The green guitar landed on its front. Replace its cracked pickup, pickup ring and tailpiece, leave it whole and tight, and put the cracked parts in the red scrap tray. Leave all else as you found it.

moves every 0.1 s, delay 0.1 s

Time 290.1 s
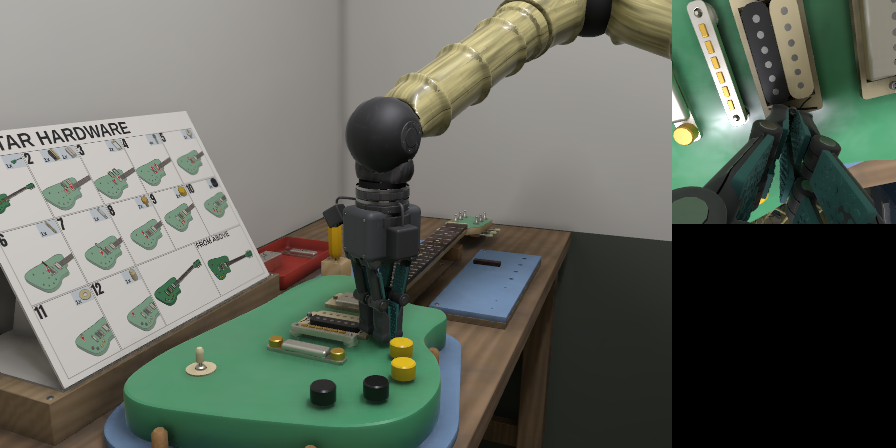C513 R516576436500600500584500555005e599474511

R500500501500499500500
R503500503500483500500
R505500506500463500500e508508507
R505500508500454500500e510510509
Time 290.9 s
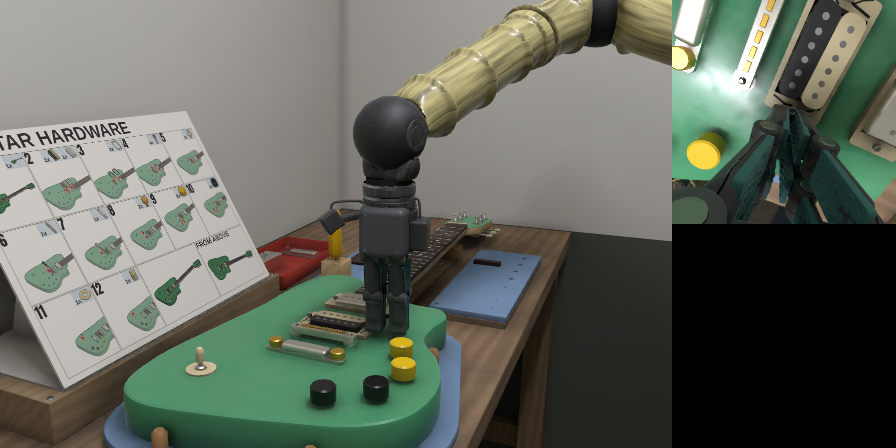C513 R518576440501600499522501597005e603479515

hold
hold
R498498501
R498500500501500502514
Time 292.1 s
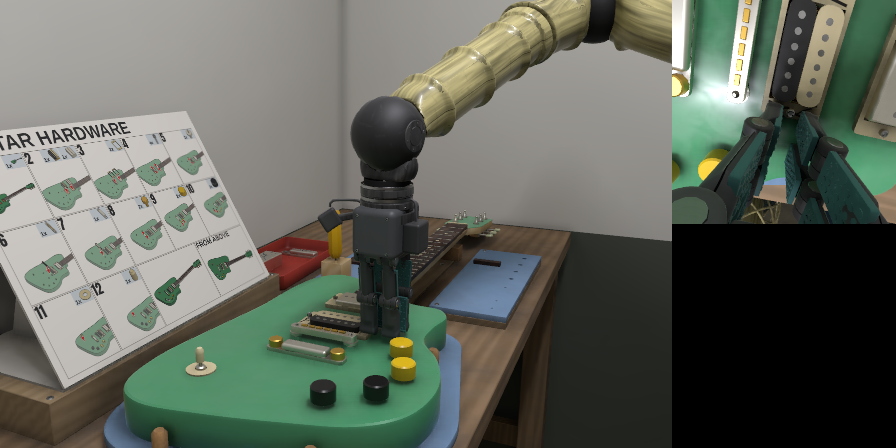C513 R517576438500600500562500578015e601476513

R495500496500535500500
R496500501500515500500
R499500502
hold
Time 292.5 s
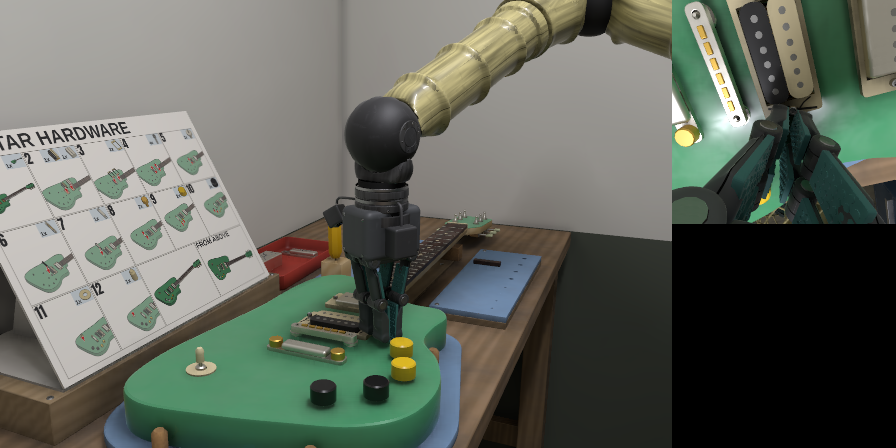C513 R516576436500600499584500555005e599475511

R501500504500485500500
R504501507500464501500e508507507
R505500509501455501500e510510509
R503499509501456500500e508509508
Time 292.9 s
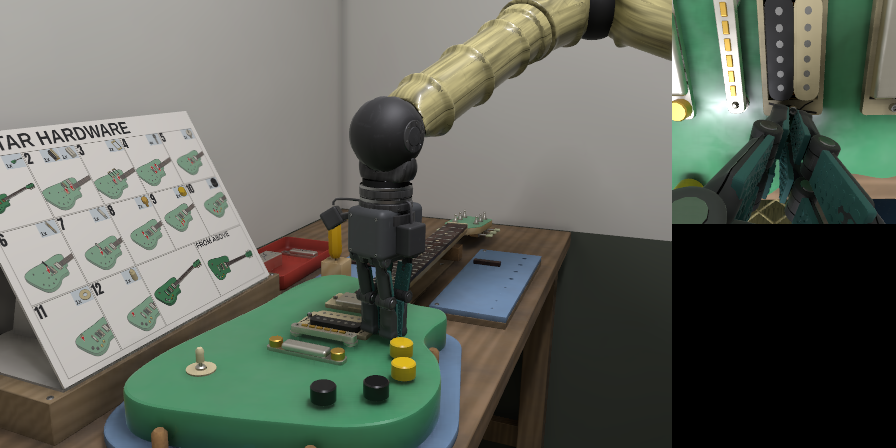C513 R518576439500600499547501588005e602477513

R501498508501465500500
R499496505501477500500
R498495503501488501500
hold
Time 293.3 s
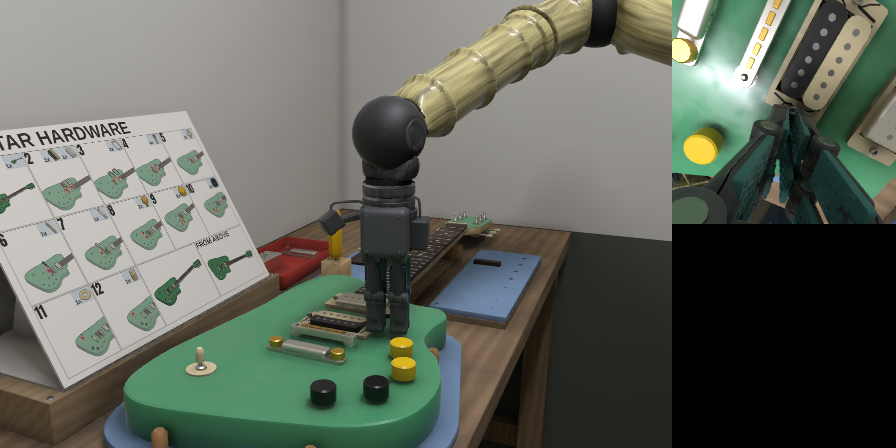C513 R518576440501600499520501598005e603478515

R498495501
hold
hold
R498496501
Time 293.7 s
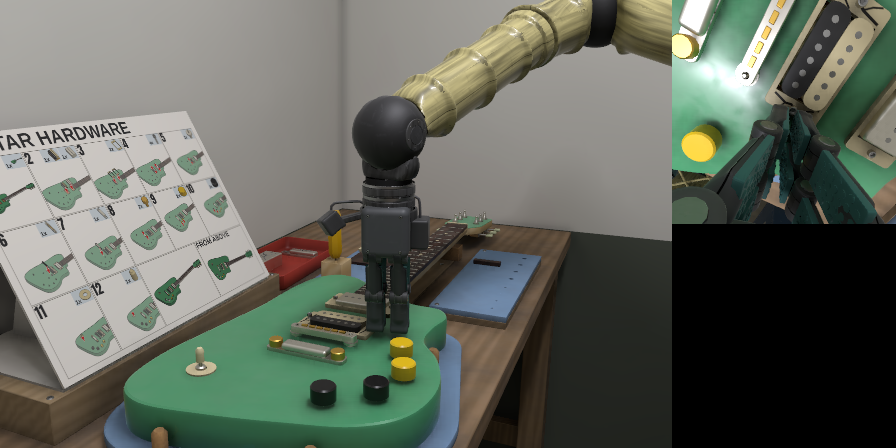C513 R518576440501600499519501598005e603478515

R498499501501500501514
R498500501500500501509
hold
hold
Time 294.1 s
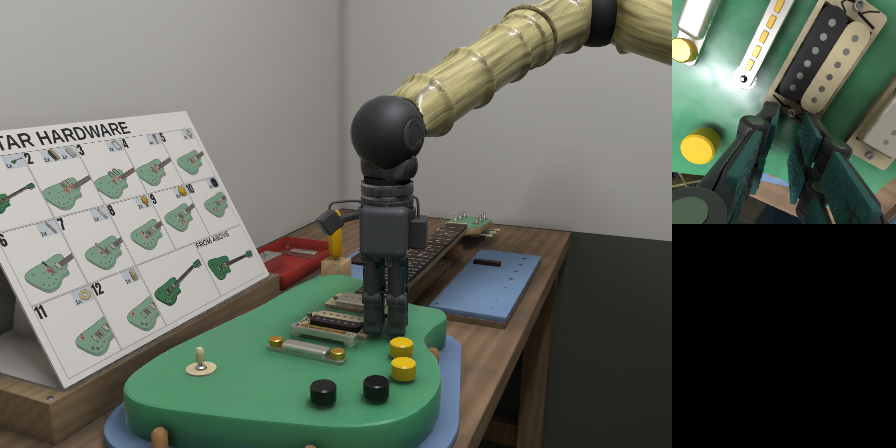C513 R518576441500600499519501598015e603478515

hold
R499500497501513500500
R498500494501533500500e495496496
R496501492500546500500e493496495
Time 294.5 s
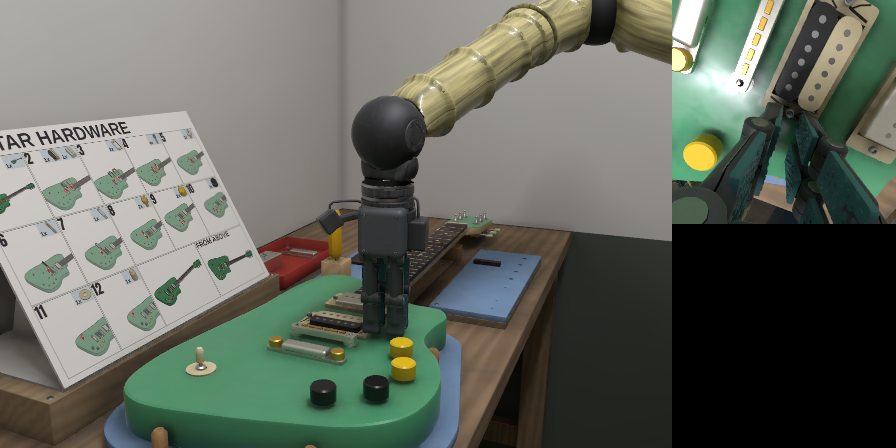C513 R517576439500600500542500591015e602477514

R494501492500550500500e491493493
R494502495500541500485e492493493
R495502499500521500500
hold
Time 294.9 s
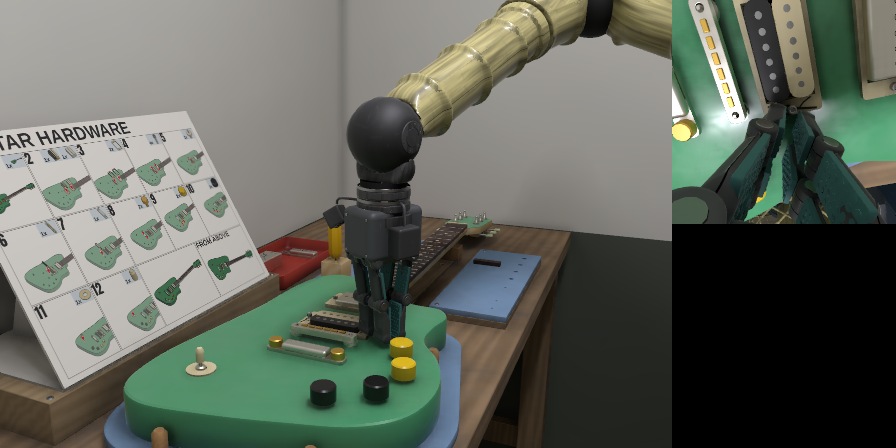C513 R516577436500600500583500555006e599475511

hold
R500501504500490501500
R503501507500471501500e507506506
R504500509501457500500e509510509
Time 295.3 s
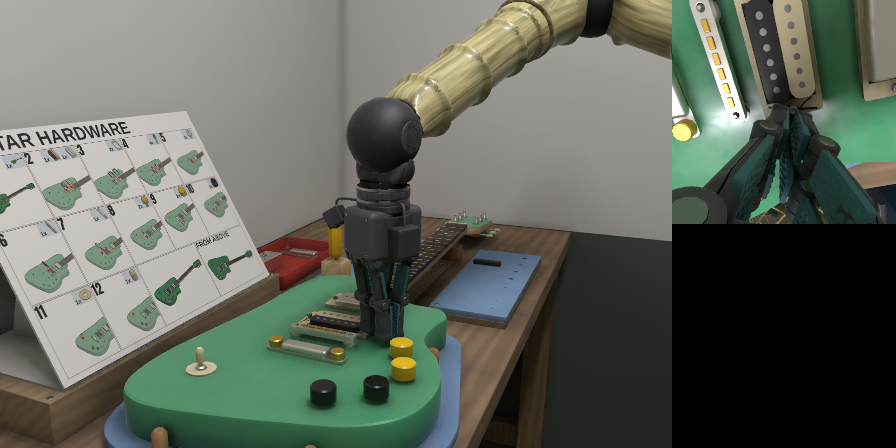C513 R517577437500600499571501570005e600476512

R504500510501454500500
R502499509500461500500
R500497507500474501500
R499496504501486501500
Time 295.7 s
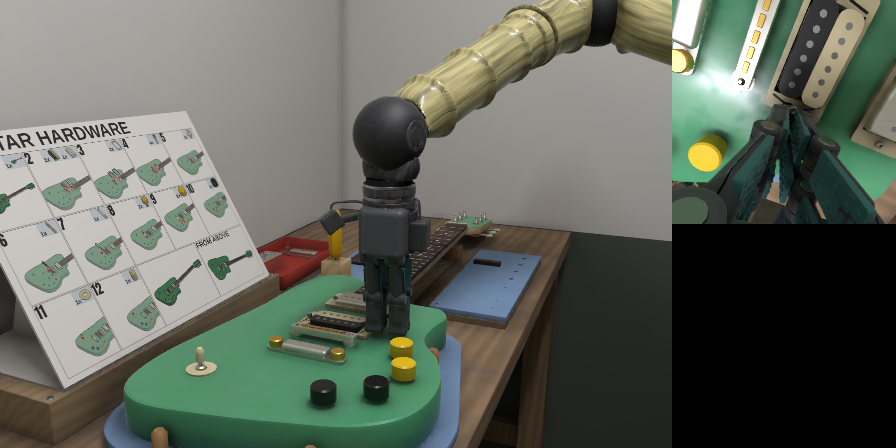C513 R518576440500600499524501597005e604478515

hold
hold
R499497500
R499496500
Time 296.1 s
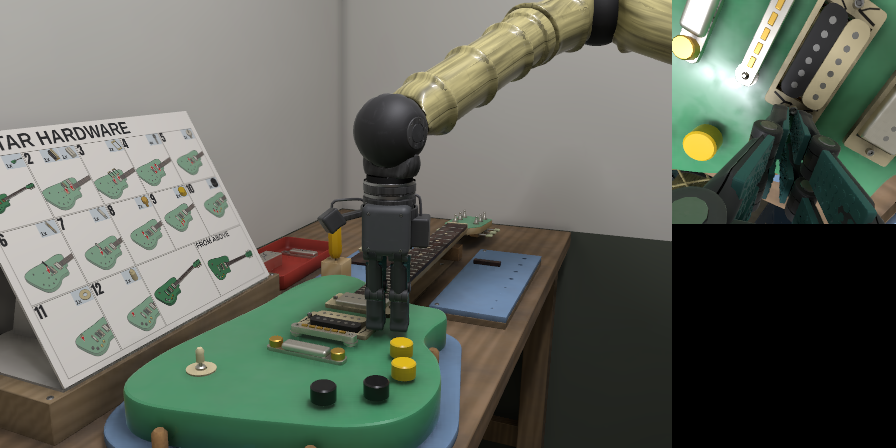C513 R518575440500600499520501598005e604478515

hold
R499498500
R499499500500499500500
R499499500
hold
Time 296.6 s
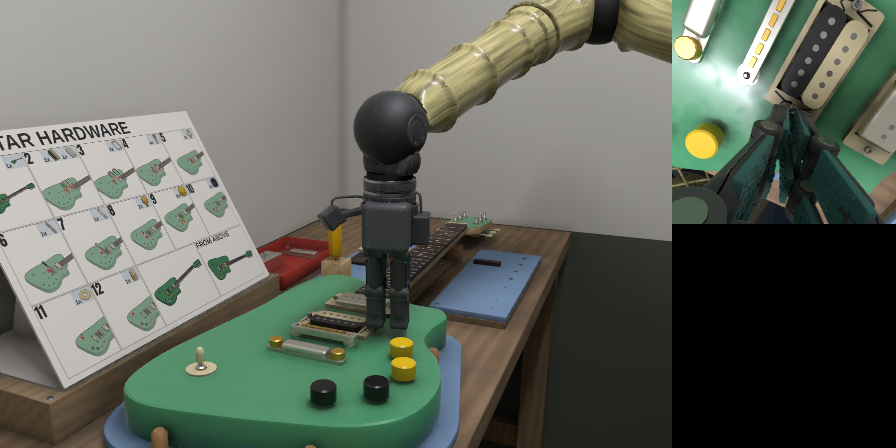C513 R518575440500600499519501598005e604477515

R499498500
R499495500e502501501
R500491500e503500501
R500487500e504496501
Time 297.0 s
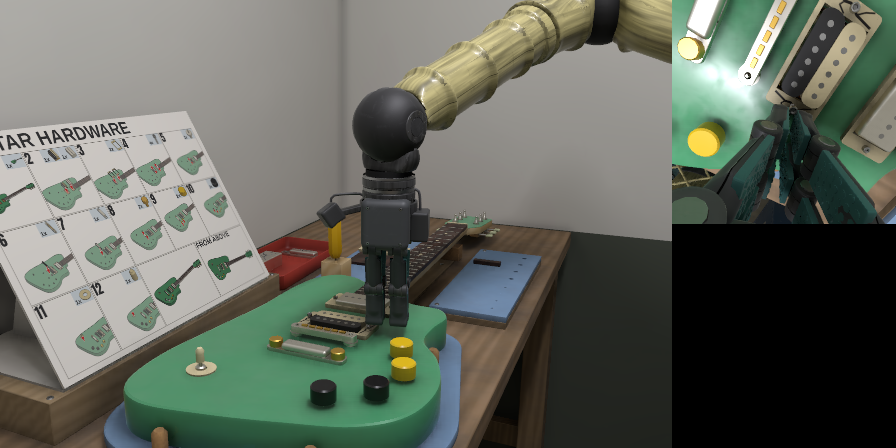C513 R518573440500600499519501598005e605477515

R500483502e506494501
R503478516500504500500e518493506
R506475532500509500500e529496511
R508477549500514500500e537500515
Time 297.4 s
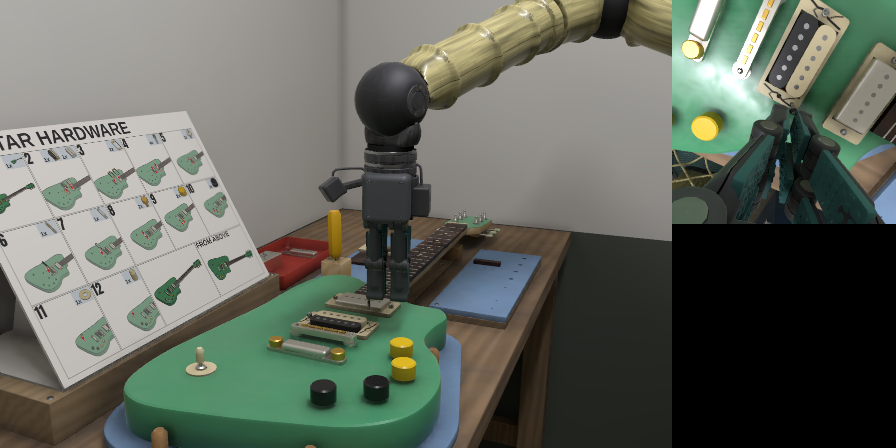C513 R520562450499600499528501596005e612475518

R508482559500519500500e540503515
R508485562500523499500e539505514
R509488561501525499500e536506512
R508486560501527500500e532505509
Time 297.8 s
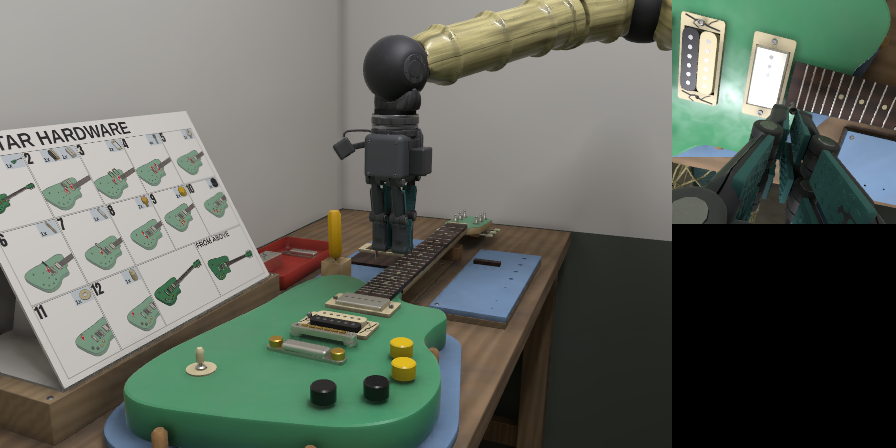C513 R522557474500600499555501583005e630477525

R508485559501528500500e529504507
R507483560501529499500e526504506
R507484561501530499500e522504505
R508487559501530499500e520504504
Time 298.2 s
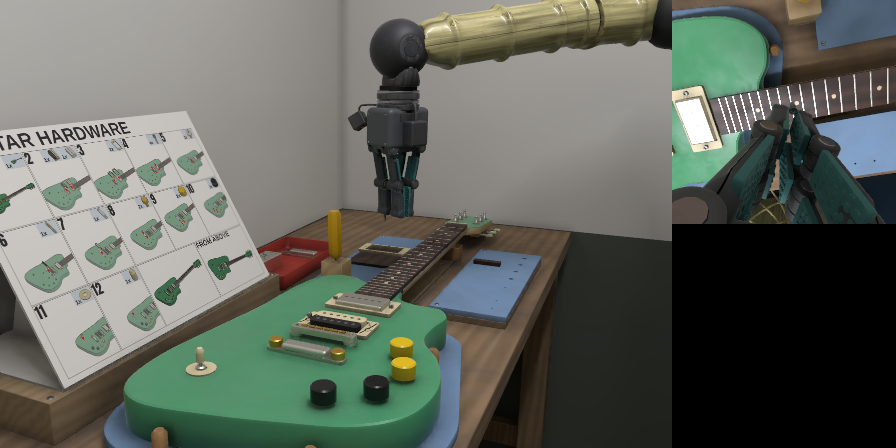C513 R525550501500600499585501552005e642480528

R508491557501529499500e517504503
R509501556501529500500e514506503
R511512556501529500500e513509504
R509521556501529500500e508512504
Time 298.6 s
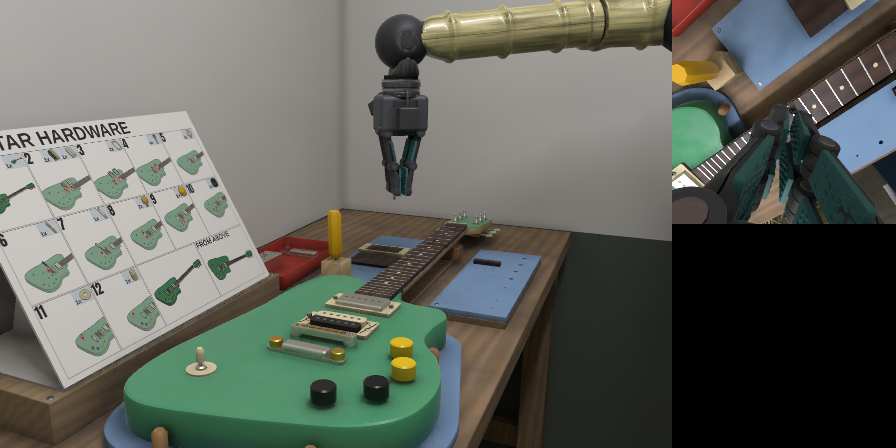C513 R529550526499600498599501510005e649483530

R506526557501527499500e501512503
R505527557502525499500
R507526556502523500500
R507527547501518501500
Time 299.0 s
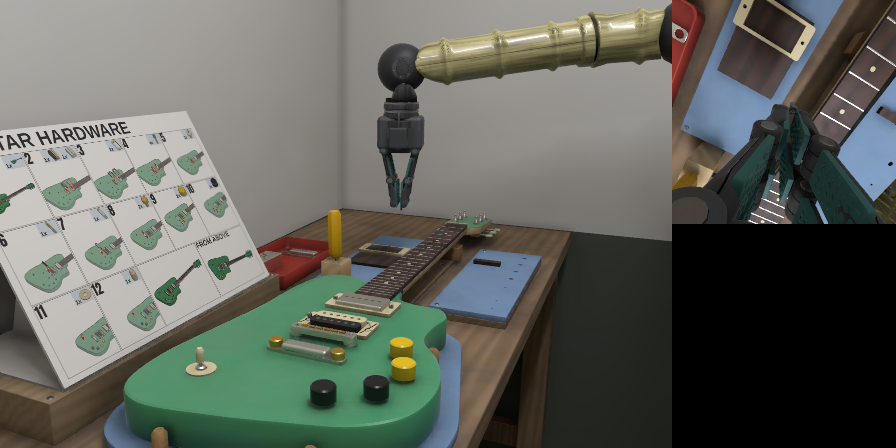C513 R531561551500600499596499473005e648487531

R505531536501514500500
R501534519502509500500e493512502
R499534505502505500500
R500527498
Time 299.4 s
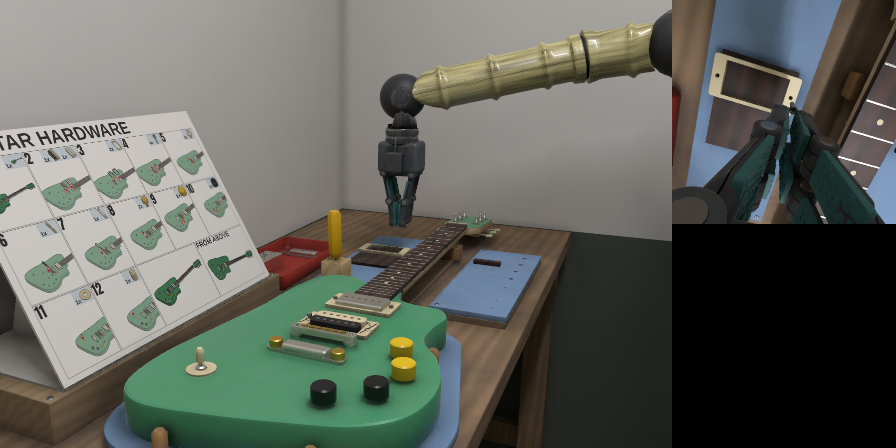C513 R532576561500600500591500458005e646492532

R500516497
R500508498
hold
hold
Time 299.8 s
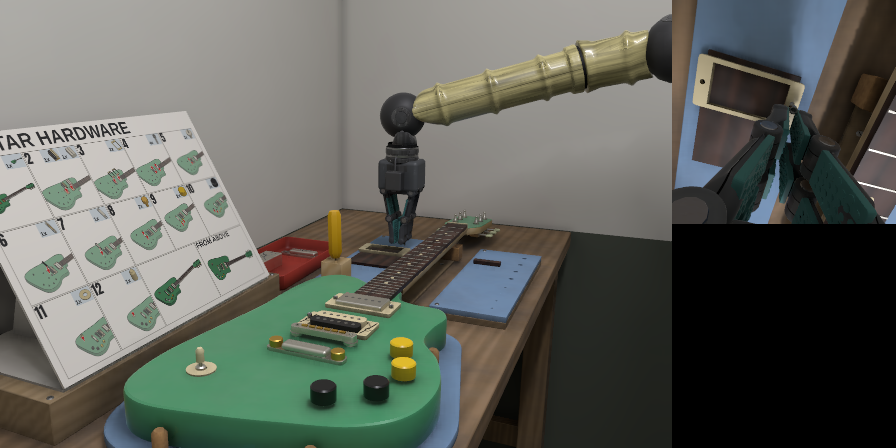C513 R532581561500600500591500458005e645493532

hold
hold
hold
R501501500
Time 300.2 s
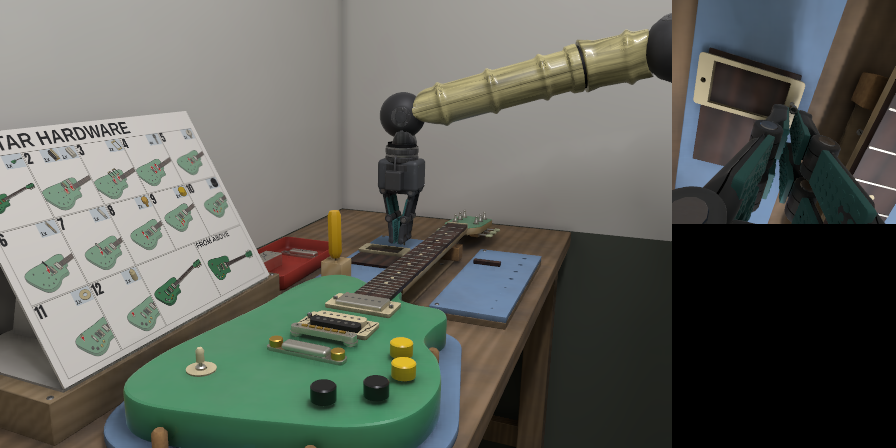C513 R532581561500600500591500458005e645493532

R501503498
R501504498
R500504498
R500503499
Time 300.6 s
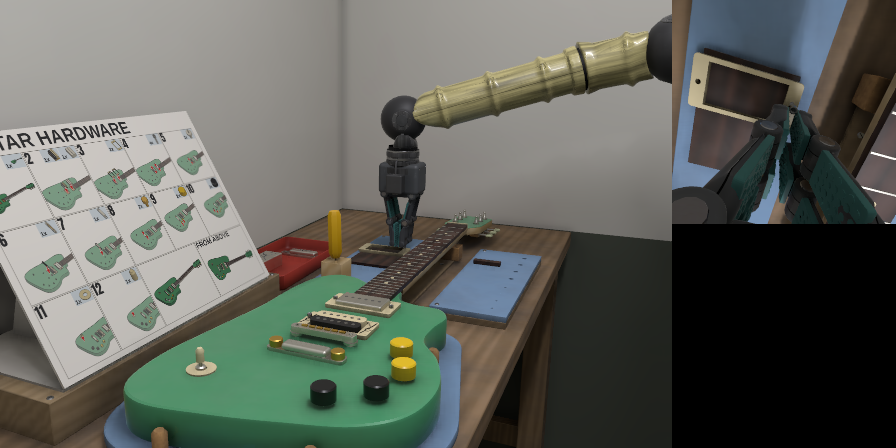C513 R533583561500600500591500458005e645493532

R500503499
R500504499
R500499499
hold
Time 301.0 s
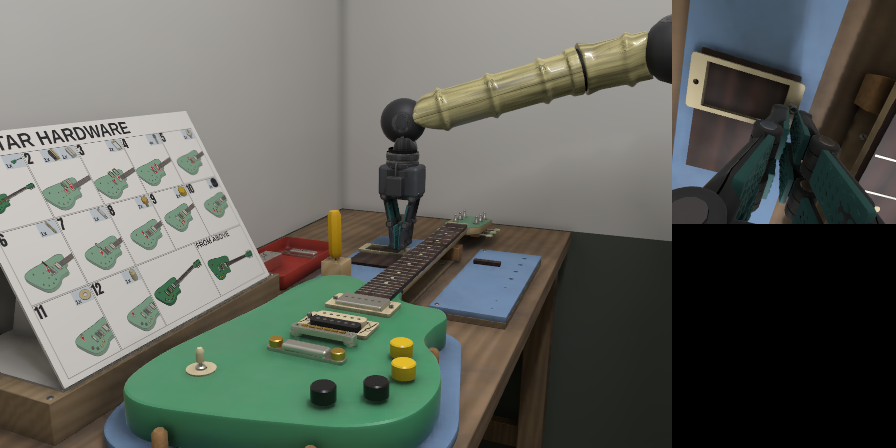C513 R533583560500600501591500458005e645493532

hold
hold
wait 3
R500500499
R500501498
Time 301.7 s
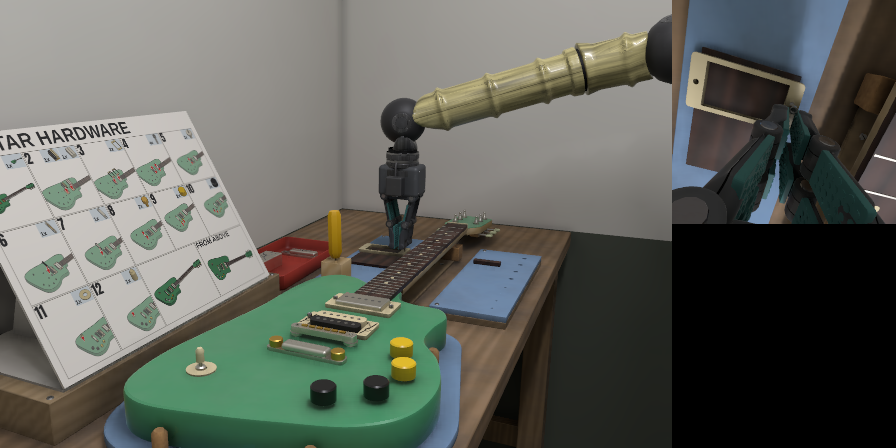C513 R533583561500600500591500458005e645493532

R500502499499500500500
R500503499
hold
R500500500
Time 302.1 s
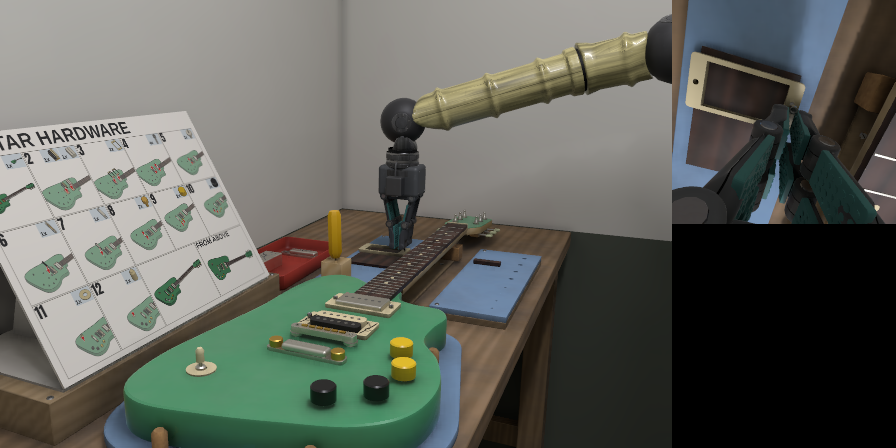C513 R533583560500600500591500458005e645493532

hold
hold
R500500499
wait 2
R500495498
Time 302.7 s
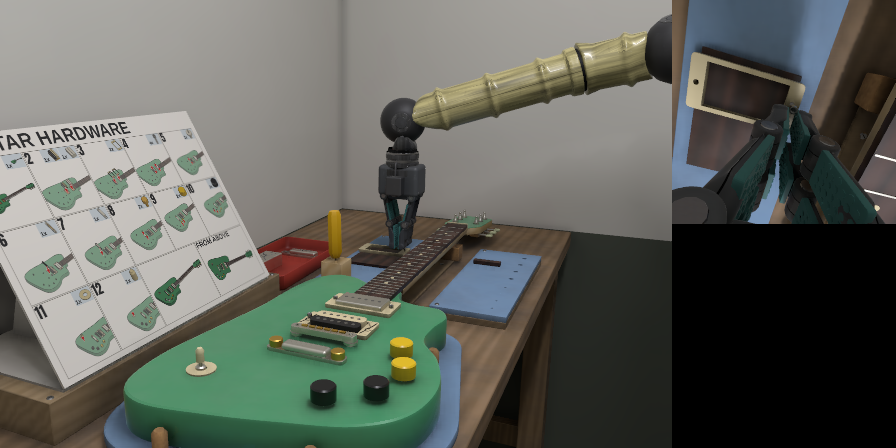C513 R533583561500600500591500458005e645493532

R500490498
R500491499
R500496499
hold
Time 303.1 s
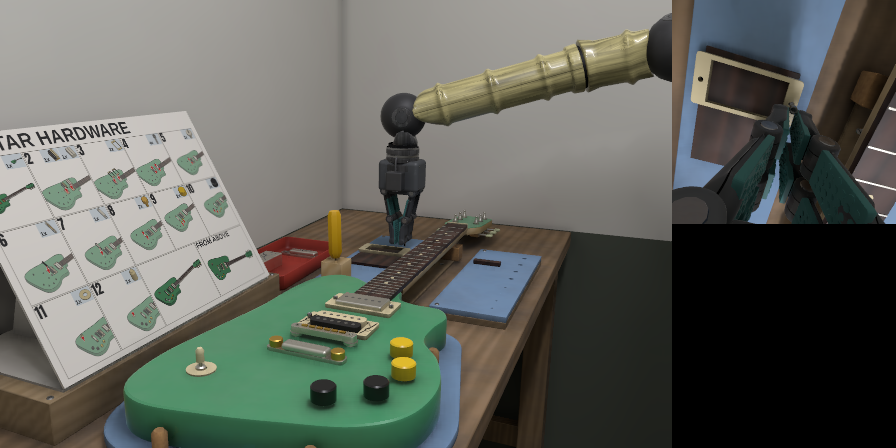C513 R533581560500600499591500458005e645492532

hold
hold
R500501499
R500503499
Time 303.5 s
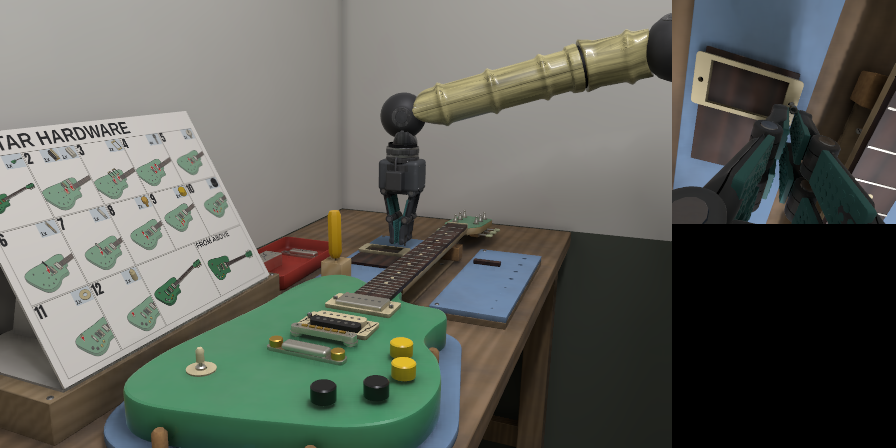C513 R533581560500600499591500458005e645492532

R500504500501500500500
R500503500
R500503500
R499503500
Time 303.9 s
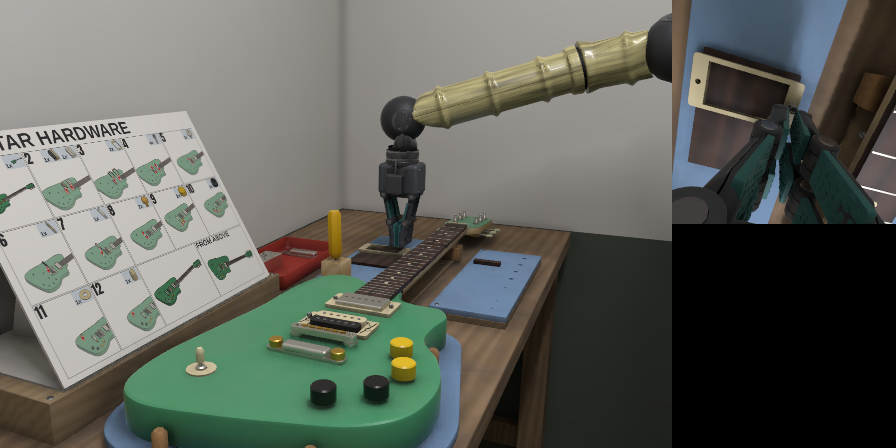C513 R533583561500600500591500458005e645493532

R499504499
R500504499
R500499499
hold
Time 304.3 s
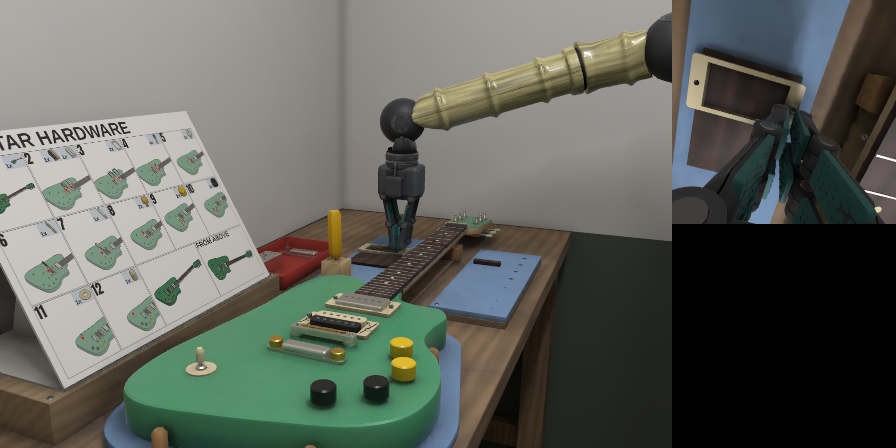C513 R532583561500600501591501458005e644493532

hold
hold
hold
hold
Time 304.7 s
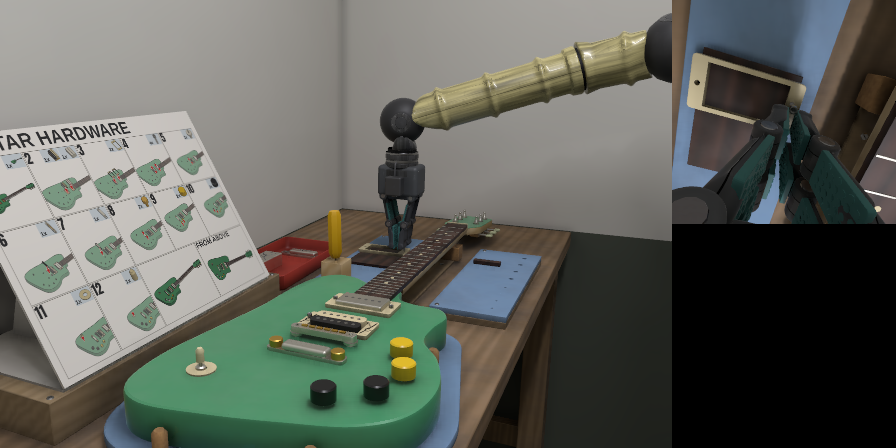C513 R532583561500600500591500458005e644493532

R501496499
R501492499
hold
R500497499
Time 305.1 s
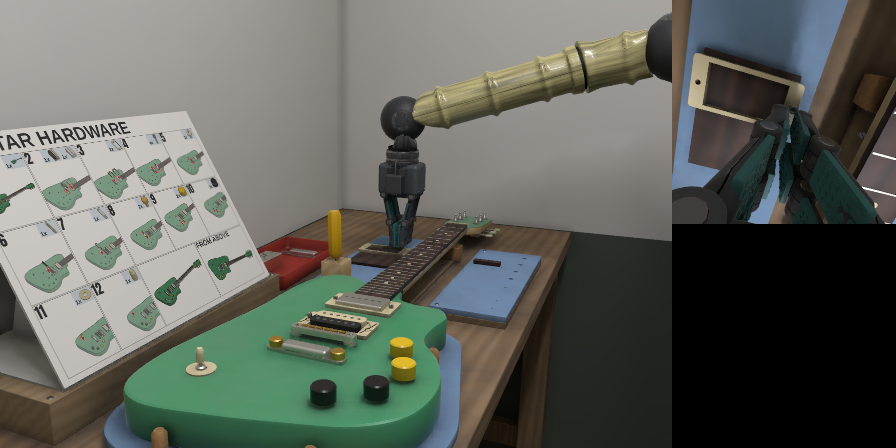C513 R533581561500600500591500458005e645492532

hold
hold
hold
R500501498
R500502498
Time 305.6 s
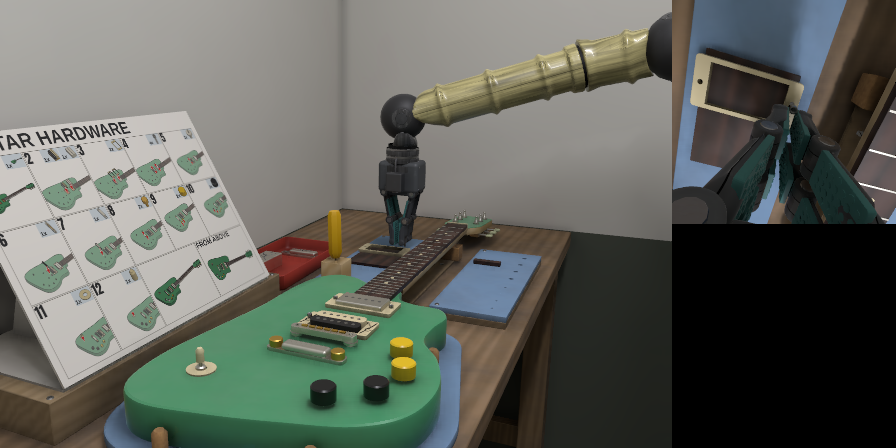C513 R533581561500600500591500458005e645492532

R500502498
R500502499
R499502499
R499502498
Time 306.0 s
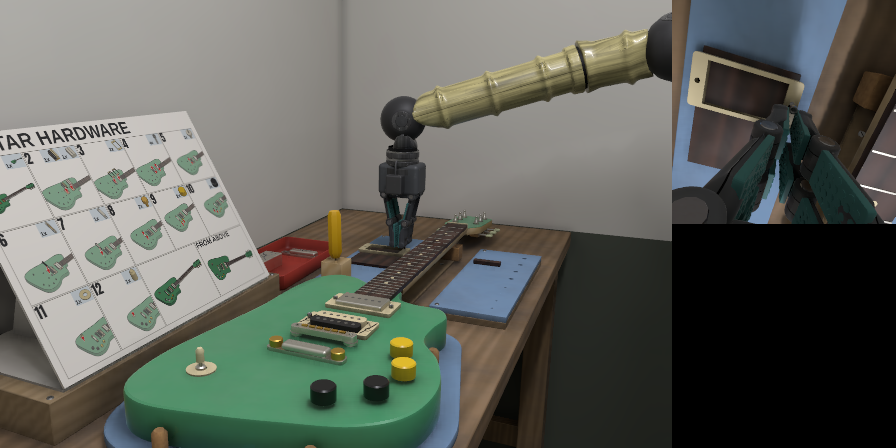C513 R533583560500600500591500458005e644492532

R500503499
R500503500
R500499499
hold
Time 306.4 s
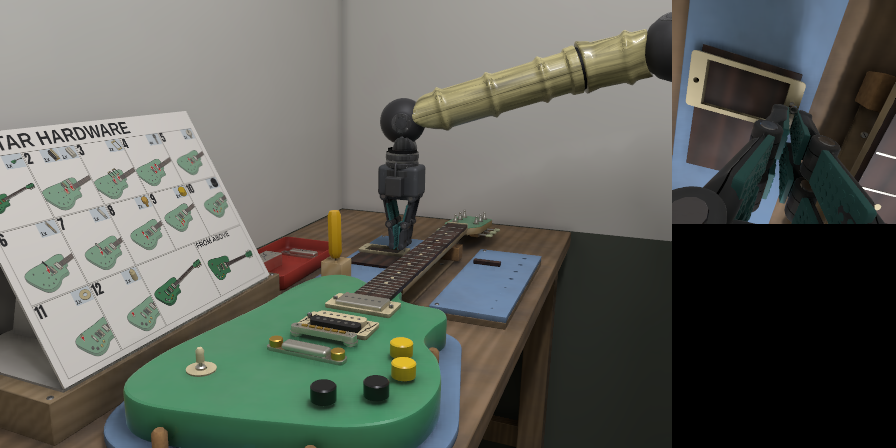C513 R532583560500600501591500458005e644492532

hold
hold
hold
hold
R500495499
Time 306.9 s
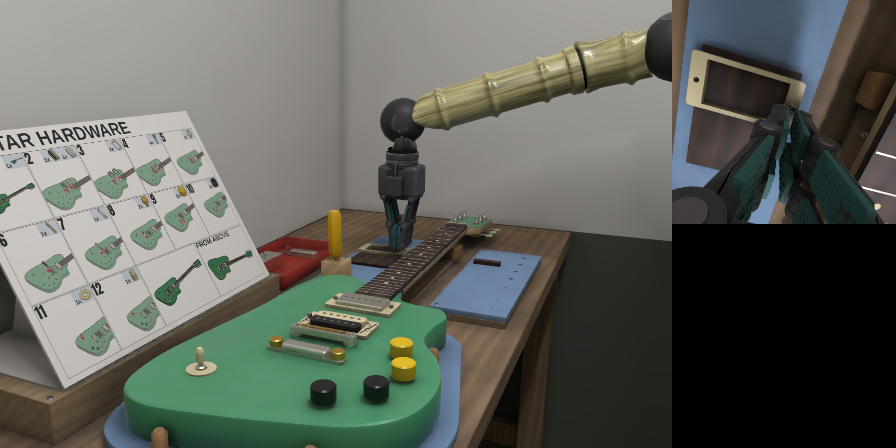C513 R532583560500600500591500458005e644492532

R500492499
R500493499
hold
hold
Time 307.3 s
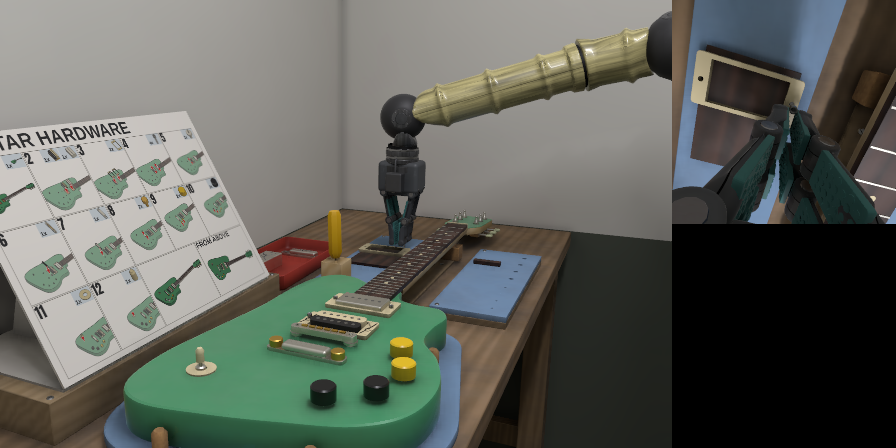C513 R532581560500600500591500458005e645492531

hold
R500500499
R500502499
R500503499
R501503500
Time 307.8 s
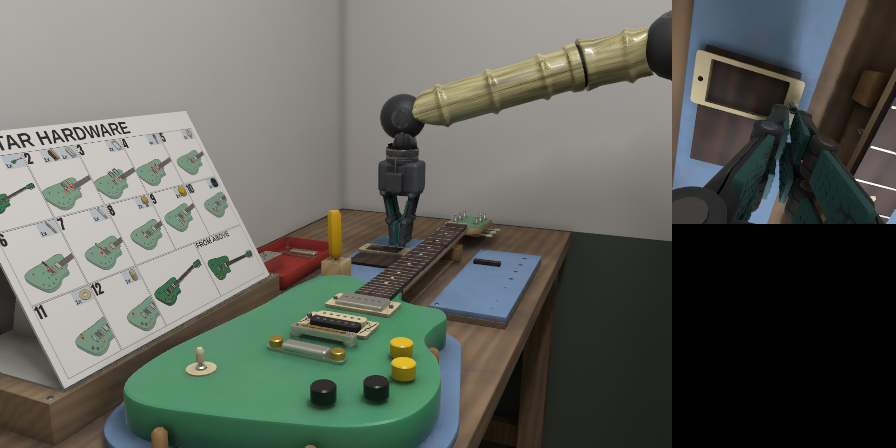C513 R532582560500600500591500458005e645492531

R501502500
R500503500
R500503499
R500503499
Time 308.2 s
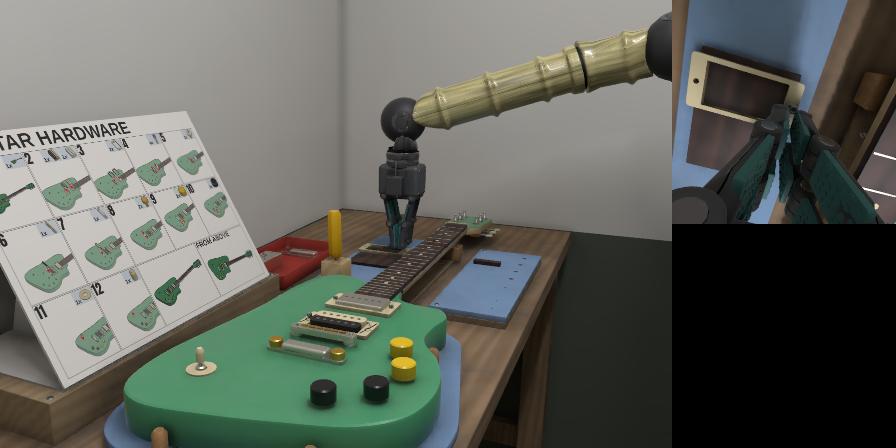C513 R533583560500600500591500458005e644492531

R500499499
hold
hold
hold
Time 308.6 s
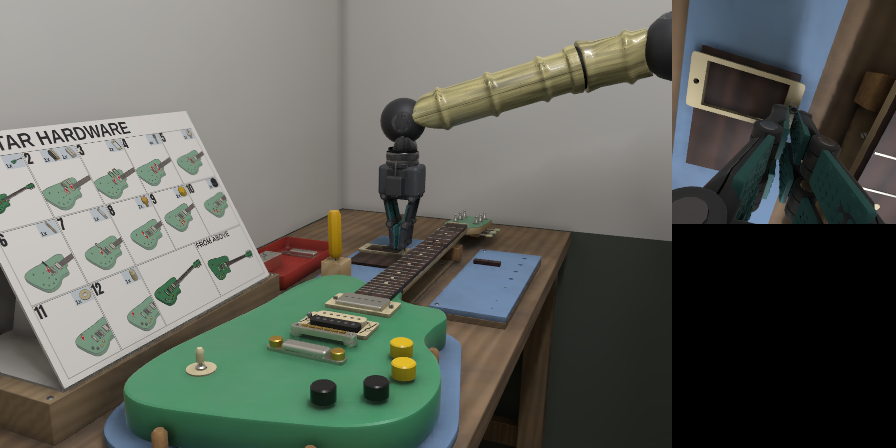C513 R533583560500600500591500458005e644492531

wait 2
R500496500
R500493499
R500494499
hold
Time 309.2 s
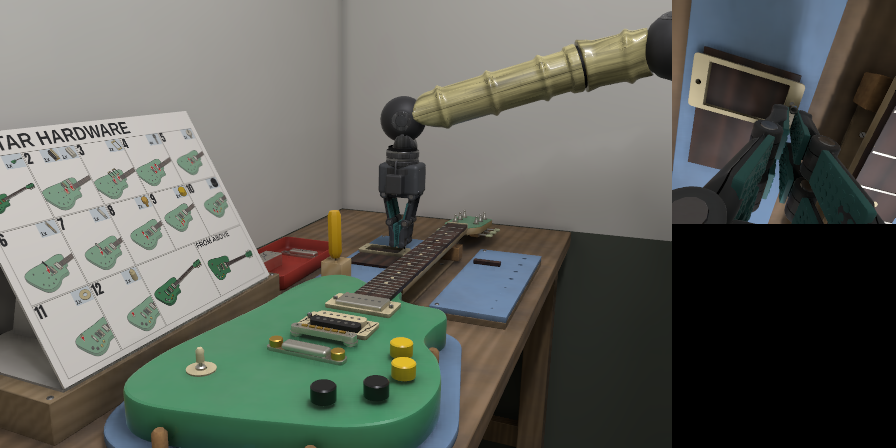C513 R533582560500600500591500458005e645491531

R500499499
hold
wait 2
R500498499
hold
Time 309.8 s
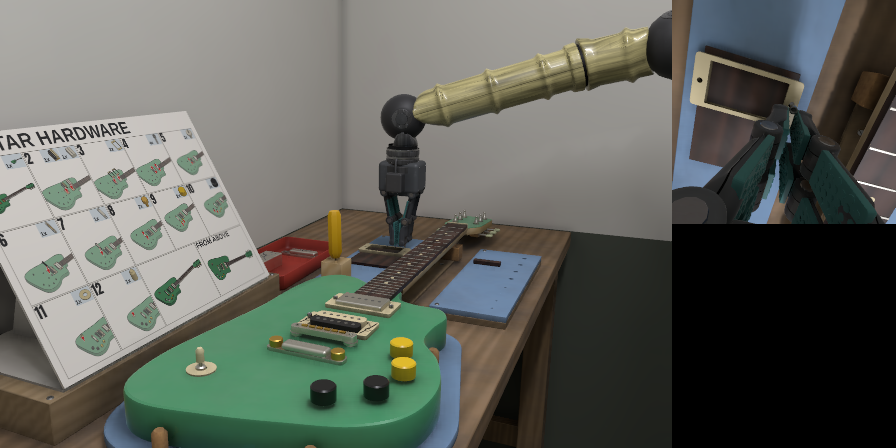C513 R533581560500600500591500458005e645491531

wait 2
R500500498
R500502498
R500503498
R500502498
